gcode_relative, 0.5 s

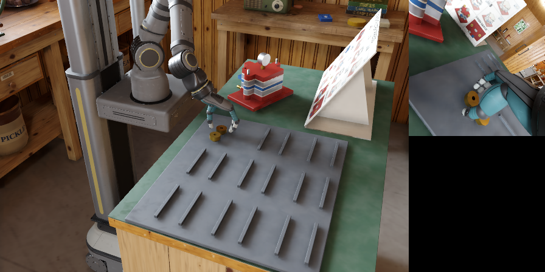R 388 -167 33, 0 0 -100, 99 16 0, 46, tips 12 10 104, 17 69 105, 3 68 105. Base. Camera 728 -1112 657, -32 77 -55, 92 38 -1

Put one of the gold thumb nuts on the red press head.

G91 G1 X0.5 Y0.2 Z-2.8 A0.0 B0.0 C0.0 S39.4
M100 (thumb) 0.1 5.5 0.1
M100 (index) 0.0 -4.1 0.0
M100 (middle) 0.0 -4.0 0.0
